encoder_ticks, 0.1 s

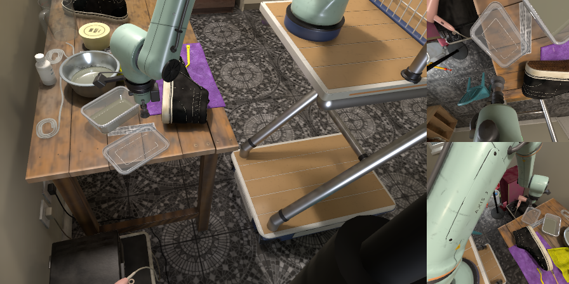R joints -21 53 6 101 -11 27 35, 795 128 156, -1 0 -100, 0 -100 0, 40. Camera 805 704 730, -21 -61 -77, -97 25 7
1804,2650,2121,3193,1923,2359,2447,40

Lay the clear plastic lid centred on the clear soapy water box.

1826,2699,2120,3150,1912,2350,2431,40
